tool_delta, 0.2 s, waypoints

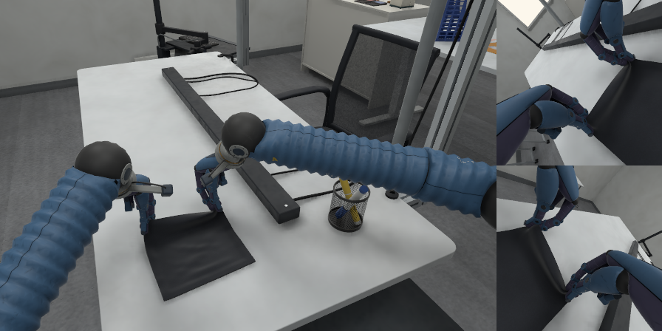R -80 544 616, 4 100 -4, -70 6 71, 0, tips 13 30 144, 23 42 142, 4 41 141, -10 36 58. L -230 544 550, 0 100 -6, 7 -6 -100, 0, tips 14 -30 144, 24 -42 143, 9 -43 142, -9 -36 58. Camera 589, 0 57 82, 100 0 0

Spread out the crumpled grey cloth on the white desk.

R493518514499500500500t503523498i498492495m502493495r500500501 L494482513501500500500t502476497i497508495m496509494r500500502
